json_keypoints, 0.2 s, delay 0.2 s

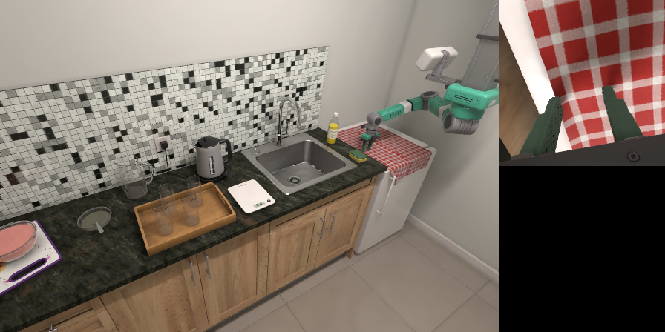R 419 88 881, -1 0 -100, -1 -100 0, 44. Base. Camera -566 1566 1837, 72 -41 -57, -50 -87 -1
{"arm": {"points": [420.1, 87.6, 1000.7, 419.6, 119.5, 880.7, 418.8, 55.5, 880.7]}, "base": [0.0, 0.0, 0.000]}

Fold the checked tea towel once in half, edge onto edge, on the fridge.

{"arm": {"points": [420.2, 87.3, 982.8, 420.6, 119.2, 862.8, 419.8, 55.2, 862.9]}}
